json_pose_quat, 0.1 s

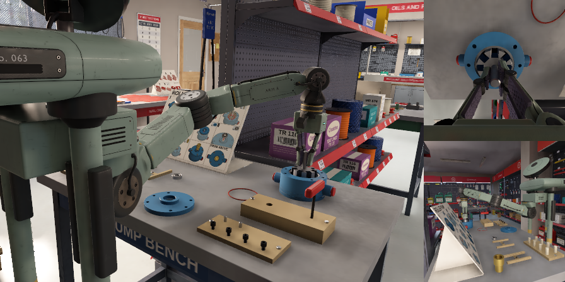R 797 -204 111, 1 2 -100, -1 100 2, 14. Base. Camera -161 -561 399, 78 58 -24, 61 -79 3
{"arm": {"position": [0.797, -0.204, 0.111], "rotation": [0.006, -0.006, 1.000, 0.008], "gripper": 0.014}, "base": [0.000, 0.000, 0.000]}

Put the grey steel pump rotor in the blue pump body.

{"arm": {"position": [0.797, -0.205, 0.109], "gripper": 0.000}}
